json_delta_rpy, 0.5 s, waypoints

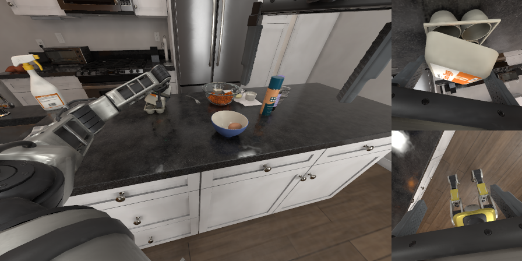R 339 36 298, 0 0 -100, 0 -100 0, 110. L 551 572 86, 37 66 -66, -60 71 37, 96. Camera 113 46 354, 67 43 -60, 54 -84 0

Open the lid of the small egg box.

{"right": {"position": {"x": 0.4, "y": 0.4, "z": -0.1}}, "left": {"position": {"x": 20.2, "y": -23.0, "z": 8.9}, "rotation": {"roll": 24.9, "pitch": 19.7, "yaw": 4.4}, "grip": 0.83}}
